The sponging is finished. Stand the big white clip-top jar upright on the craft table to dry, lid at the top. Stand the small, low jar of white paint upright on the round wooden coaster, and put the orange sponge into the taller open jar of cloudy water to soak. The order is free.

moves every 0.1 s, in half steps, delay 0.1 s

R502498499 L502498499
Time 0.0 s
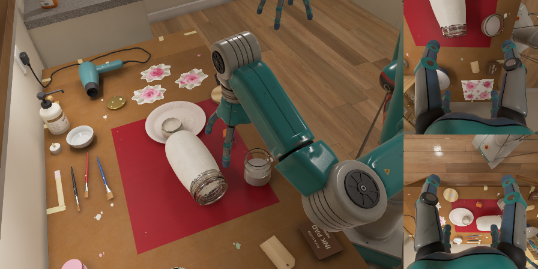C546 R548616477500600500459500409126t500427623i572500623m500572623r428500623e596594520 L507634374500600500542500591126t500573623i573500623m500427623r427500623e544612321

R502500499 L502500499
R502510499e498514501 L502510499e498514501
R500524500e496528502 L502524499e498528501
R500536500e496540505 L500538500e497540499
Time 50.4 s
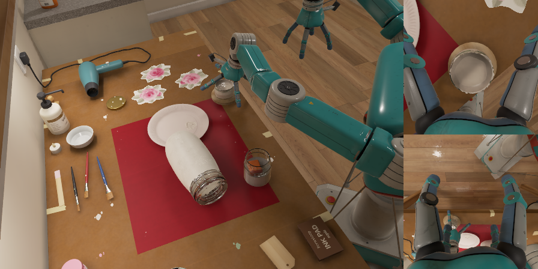C546 R572653493500600500459500409126t500427623i572500623m500572623r428500623e615620548 L503696497470595514466476591126t500603602i604500600m500397602r396500600e541649420

hold
hold
hold
hold
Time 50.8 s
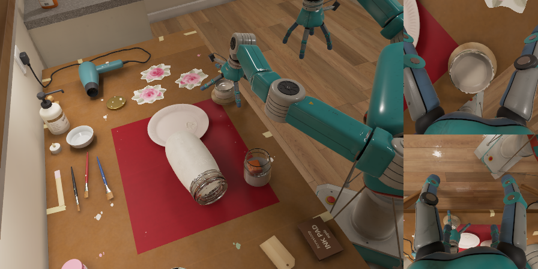C546 R572653493500600500459500409126t500427623i572500623m500572623r428500623e615620548 L503696497470595514466476591126t500603602i604500600m500397602r396500600e541649420

hold
hold
hold
hold
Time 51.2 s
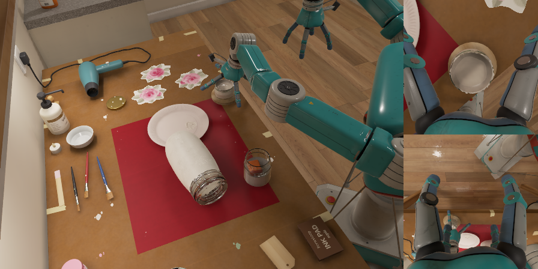C546 R572653493500600500459500409126t500427623i572500623m500572623r428500623e615620548 L503696497470595514466476591126t500603602i604500600m500397602r396500600e541649420

hold
hold
hold
hold
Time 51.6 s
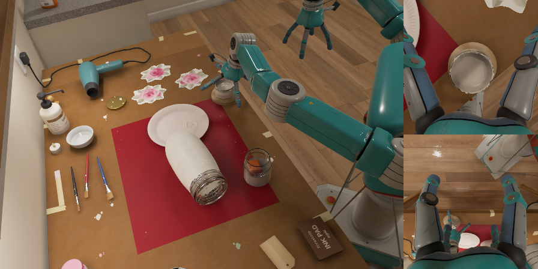C546 R572653493500600500459500409126t500427623i572500623m500572623r428500623e615620548 L503696497470595514466476591126t500603602i604500600m500397601r396500600e541649420

hold
hold
hold
hold
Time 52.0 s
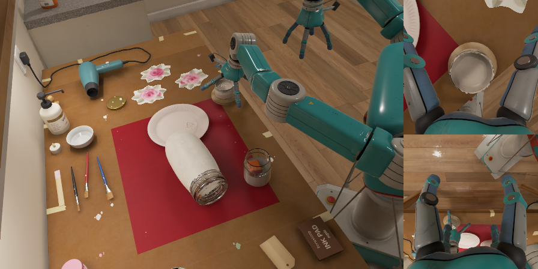C546 R572653493500600500459500409126t500427623i572500623m500572623r428500623e615620548 L503696497470595514466476591126t500603602i604500600m500397601r396500600e541649420

hold
hold
hold
hold
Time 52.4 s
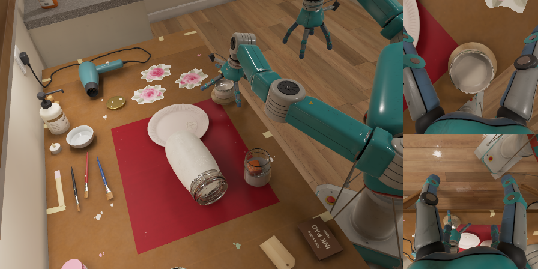C546 R572653493500600500459500409126t500427623i572500623m500572623r428500623e615620548 L503696497470595514466476591126t500603602i604500600m500397601r396500600e541649420

hold
hold
hold
hold
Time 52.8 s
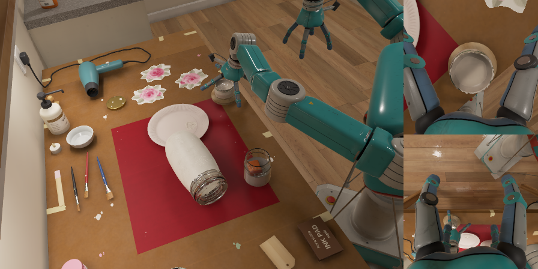C546 R572653493500600500459500409126t500427623i572500623m500572623r428500623e615620548 L503696497470595514466476591126t500603602i604500600m500397601r396500600e541649420

hold
hold
hold
hold
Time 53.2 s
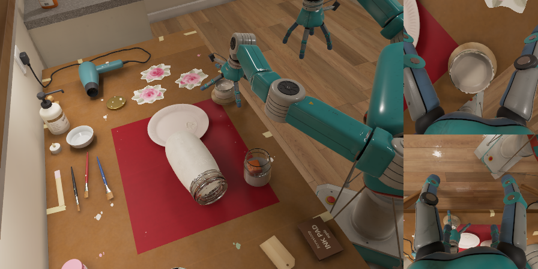C546 R572653493500600500459500409126t500427623i572500623m500572623r428500623e615620548 L503696497470595514466476591126t500603602i604500600m500397601r396500600e541649420

hold
hold
hold
hold
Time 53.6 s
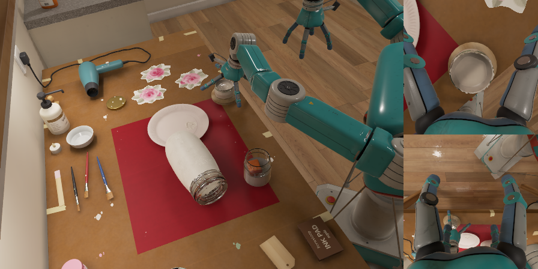C546 R572653493500600500459500409126t500427623i572500623m500572623r428500623e615620548 L503696497470595514466476591126t500603602i604500600m500397601r396500600e541649420

hold
hold
hold
hold
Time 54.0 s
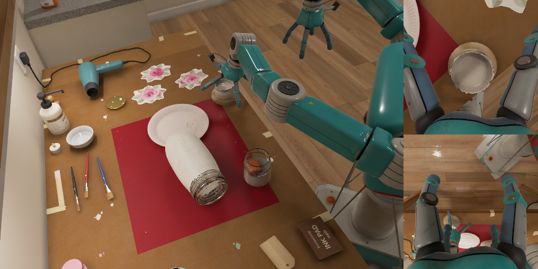C546 R572653493500600500459500409126t500427623i572500623m500572623r428500623e615620548 L503696497470595514466476591126t500603602i604500600m500396601r396500600e541649420

hold
hold
hold
hold
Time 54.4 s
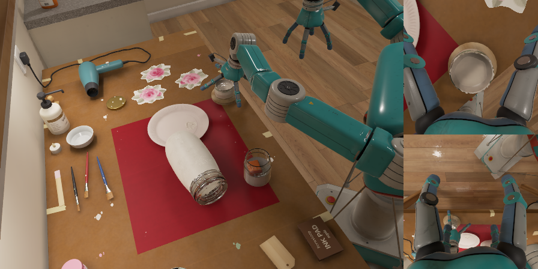C546 R572653493500600500459500409126t500427623i572500623m500572623r428500623e615620548 L503696497470595514466476591126t500603602i604500600m500396601r396500600e541649420

hold
hold
hold
hold
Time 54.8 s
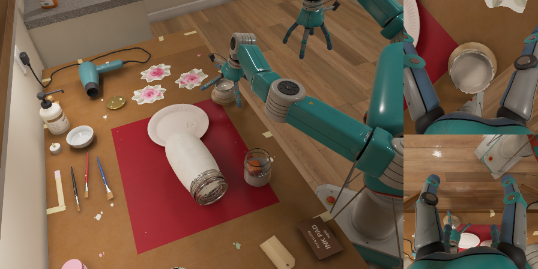C546 R572653493500600500459500409126t500427623i572500623m500572623r428500623e615620548 L503696497470595514466476591126t500603602i604500600m500396600r396500600e541649420

hold
hold
hold
hold
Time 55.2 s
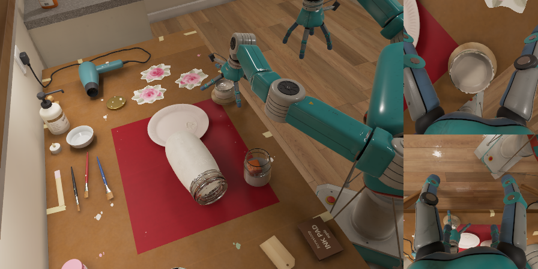C546 R572653493500600500459500409126t500427623i572500623m500572623r428500623e615620548 L503696497470595514466476591126t500603602i604500600m500396600r396500600e541649420

hold
hold
hold
hold
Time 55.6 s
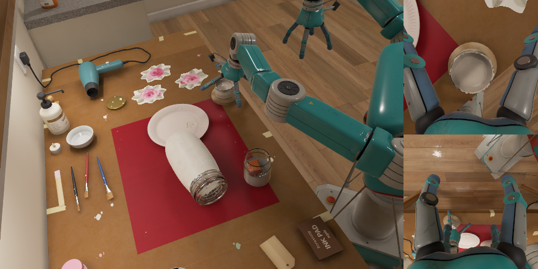C546 R572653493500600500459500409126t500427623i572500623m500572623r428500623e615620548 L503696497470595514466476591126t500603602i604500600m500396600r396500600e541649420

hold
hold
hold
hold
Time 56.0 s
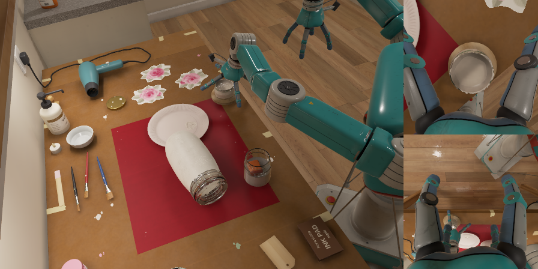C546 R572653493500600500459500409126t500427623i572500623m500572623r428500623e615620548 L503696497470595514466476591126t500603602i604500600m500396600r396500600e541649420

hold
hold
hold
hold
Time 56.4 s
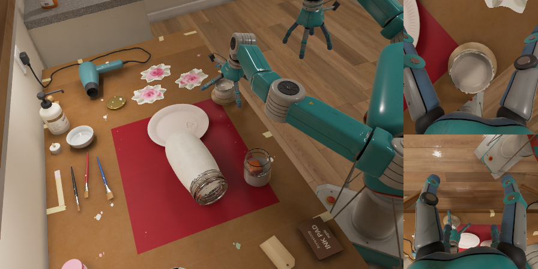C546 R572653493500600500459500409126t500427623i572500623m500572623r428500623e615620548 L503696497470595514466476591126t500603602i604500600m500396600r396500600e541649420

L500482496t500500501i496500504m500504504r504500504
L497464490t500499502i495500505m500504505r504500505
L492450472499494498500i496500504
L486444453500488496500t500496503i501500499
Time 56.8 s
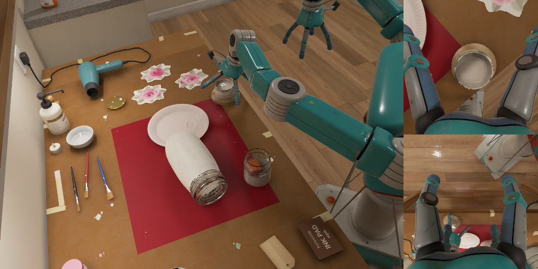C546 R572653493500600500459500409126t500427623i572500623m500572623r428500623e615620548 L502692495470595514465476591126t500602603i598500606m500400605r400500605e541648420

L479448432501482493500t500498501m500502501r502500501
L474458417499476489500t500498501m500502502r502500502
L471470407499472489500t500497502i501500499m500503502r503500502
L471476402501472488500t500497502
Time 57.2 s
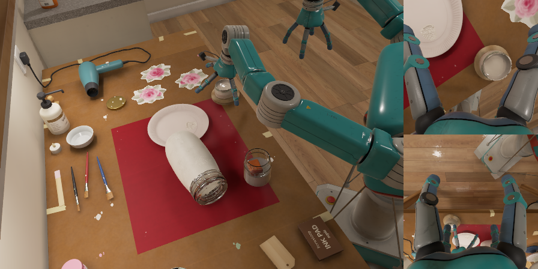C546 R572653493500600500459500409126t500427623i572500623m500572623r428500623e615620548 L497682479474596509450479584126t500599605i600500605m500402607r402500607e535642408

L471480402501472488500
L471482402499472489500
L471482404498472488500
L471482404500472487500
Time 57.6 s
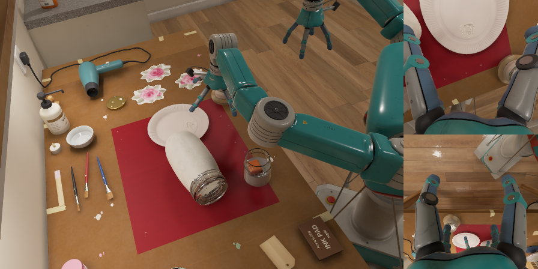C546 R572653493500600500459500409126t500427623i572500623m500572623r428500623e615620548 L491678458481598505432483571126t500596607i599500606m500405608r405500608e528639391

L470484405501474488500i503500497m500501501r501500501
L471484407499474489500t500497502i499500500m500506504r506500504
L470482405499472489500t500499500i499500500m500499499r499500499
L471480402499472489500t500500499i497500502
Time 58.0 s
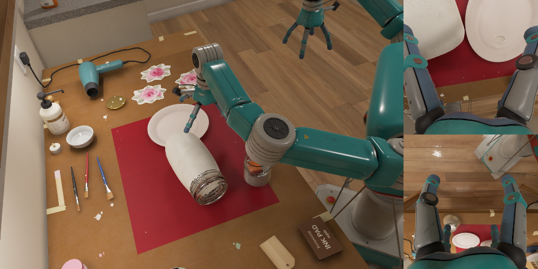C546 R572653493500600500459500409126t500427623i572500623m500572623r428500623e615620548 L485675437489599502417490556126t500595608i599500606m500407610r407500610e525639376

L471484400499472489500
L471490404499474489500t500501499
L473496412500476491500
L476502422501480493500i501500499
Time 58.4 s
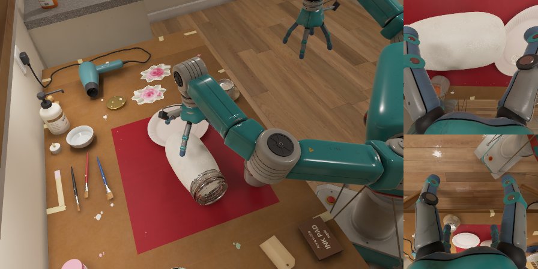C546 R572653493500600500459500409126t500427623i572500623m500572623r428500623e615620548 L478673416497600500407497537126t500595607i595500608m500405609r405500609e525638364

L483512443500488496500
L489516467
L496510484
L500502496500500500500
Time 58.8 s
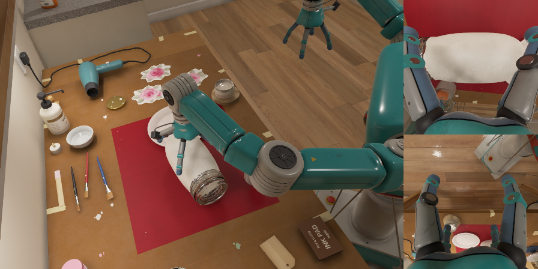C546 R572653493500600500459500409126t500427623i572500623m500572623r428500623e615620548 L475676405500600500405500530126t500595607i595500608m500405609r405500609e526640357

hold
hold
hold
L502496499
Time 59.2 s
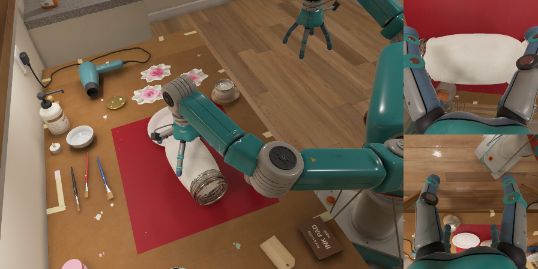C546 R572653493500600500459500409126t500427623i572500623m500572623r428500623e615620548 L475676405500600500405500530126t500595607i595500608m500405609r405500609e526640356

hold
L502500499
L499514498
L499530498
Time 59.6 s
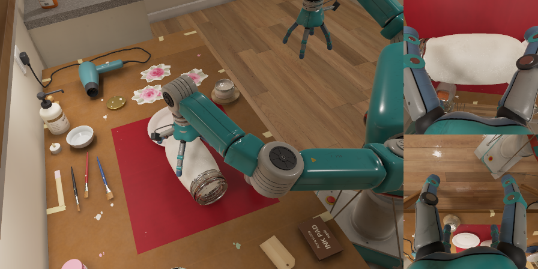C546 R572653493500600500459500409126t500427623i572500623m500572623r428500623e615620547 L475677405500600500405500530126t500595607i595500608m500405609r405500609e526640356

L499544498
L499550498
L500540500
L500522500
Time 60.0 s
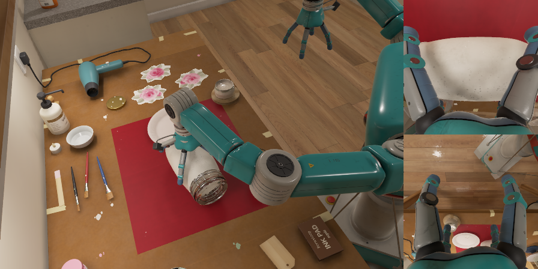C546 R572653493500600500459500409126t500427623i572500623m500572623r428500623e615620548 L474687405500600500405500530126t500595607i595500608m500405609r405500609e525645355

L500508500
hold
L503498501
hold
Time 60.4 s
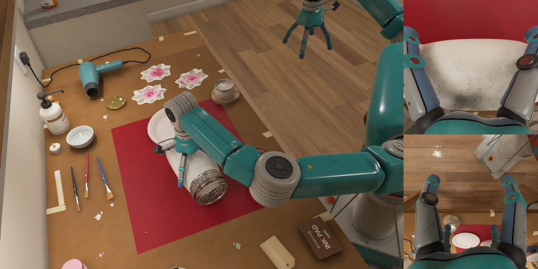C546 R572653493500600500459500409126t500427623i572500623m500572623r428500623e615620548 L474689405500600500405500530126t500595607i595500608m500405609r405500609e525646354

L502496499
hold
Lt500493506i494500504m500506504r506500504
hold
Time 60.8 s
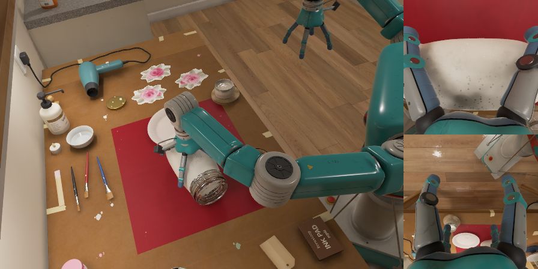C546 R572653493500600500459500409126t500427623i572500623m500572623r428500623e615620548 L474689405500600500405500530126t500595607i595500609m500405609r405500609e525646354

hold
Lt500496503i495500503m500505503r505500503
Lt500496503i496500503m500505504r505500504
Li495500504m500505504r505500504
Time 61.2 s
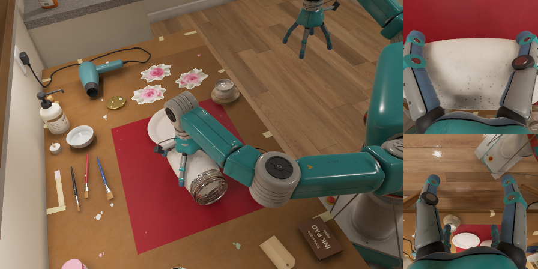C546 R572653493500600500459500409126t500427623i572500623m500572623r428500623e615620548 L474689405500600500405500530126t500588613i589500613m500412613r411500613e525646354

Lt500501500i495500504m500505504r499500500
Lt500502499i494500504m500506504r500500499
Li494500504m500502501
L502500499t500496502i493500503m500508504r501500500
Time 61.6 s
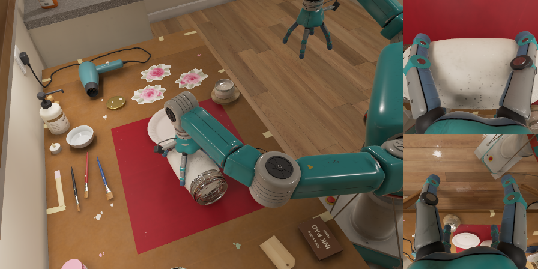C546 R572653493500600500459500409126t500427623i572500623m500572623r428500623e615620548 L474689405500600500405500530126t500588613i584500616m500415616r411500613e525646354

L502502499t500486507i478500508m500524509r515500508
L500502500t500476510i461500510m500540511r531500513
Lt500474510i455500509m500546510r537500513
L500504500m500546510
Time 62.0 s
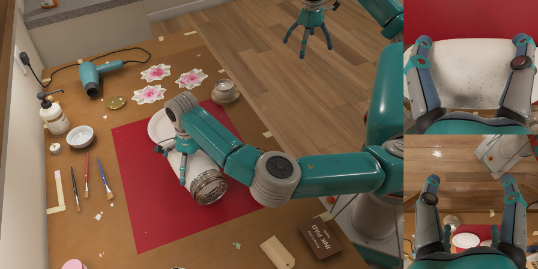C546 R572653493500600500459500409126t500427623i572500623m500572623r428500623e615620548 L474689405500600500405500530126t500585615i582500617m500417617r413500614e525646354

Li456500509
hold
hold
hold
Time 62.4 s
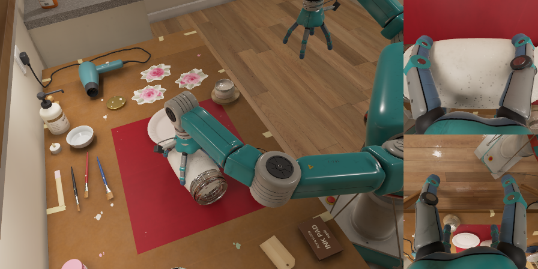C546 R572653493500600500459500409126t500427623i572500623m500572623r428500623e615620548 L474689405500600500405500530126t500584615i581500618m500417617r414500614e525646354

hold
L501494497
L499480498497502499500
L500466500491506500500
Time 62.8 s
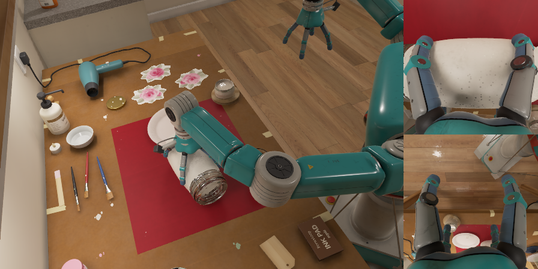C546 R572653493500600500459500409126t500427623i572500623m500572623r428500623e615620548 L474689405500600500405500530126t500584616i581500618m500417617r414500614e525646354

L503454505484510504500
L505454509475514504500i456499508r534499511
L504458507471518504500
L504466507468518504500t500477508i456499508m500546509r534499511e504472550
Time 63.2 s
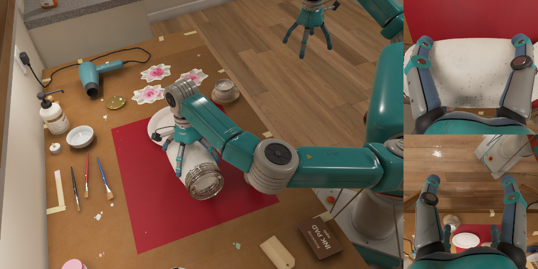C546 R572653493500600500459500409126t500427623i572500623m500572623r428500623e615620547 L474682405498599485408504538126t500584616i581500618m500418617r414500615e525642360

L506470506468516504500i455499508r534499511e508468548
L506474508469516505500i455499508r534499511e509470543
L507476505469518505500i455499508r534499511e510474536
L507478505468518504500i455499508r534499511e510476540
